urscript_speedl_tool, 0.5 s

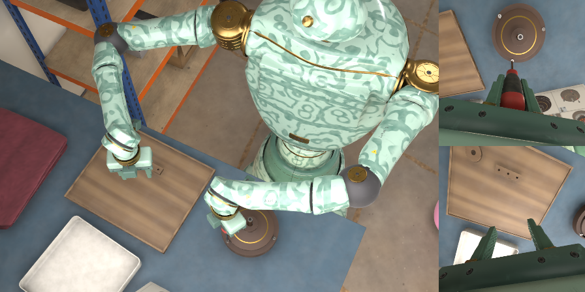R -275 1356 579, 0 100 0, 100 0 6, 58. L -32 1346 431, -1 100 -1, 57 0 -82, 29. Base. Camera 1545, -3 90 44, 100 4 0

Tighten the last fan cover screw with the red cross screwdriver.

speedl(in_tool([0.000, 0.000, 0.000, 0.00, 0.00, 0.00]), a=5) # right
rq_move(121) # right
speedl(in_tool([0.001, 0.001, 0.001, -0.03, 0.00, -2.16]), a=5) # left
rq_move(212) # left
set_base([0.000, 0.000, 0.000])
